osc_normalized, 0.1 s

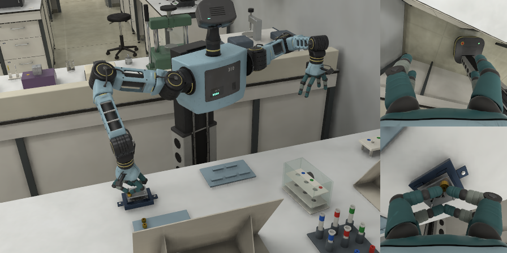R 223 -535 52, -9 11 -99, -76 -65 0, 5, tips 19 -9 109, 19 12 109, -19 5 107, -19 -6 107. L 279 402 211, 0 0 -100, 0 -100 0, 112, tips 19 66 131, 19 -66 131, -19 -66 131, -19 66 131. Base. Camera 1361 -1053 988, -72 50 -48, 59 81 -4

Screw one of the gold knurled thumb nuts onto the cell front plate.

[0.027, 0.003, 0.000, 0.000, 0.002, -0.344, 1.00, 0.000, 0.000, 0.000, 0.000, 0.000, 0.000, 0.000, 0.000, 0.000, 0.000, 0.000, 0.000, 0.000, 0.000, 0.000, 0.000, 0.000, 0.000, -1.00, 0.000, 0.000, 0.000, 0.000, 0.000, 0.000, 0.000, 0.000, 0.000, 0.000, 0.000, 0.000, 0.000, 0.000, 0.000]
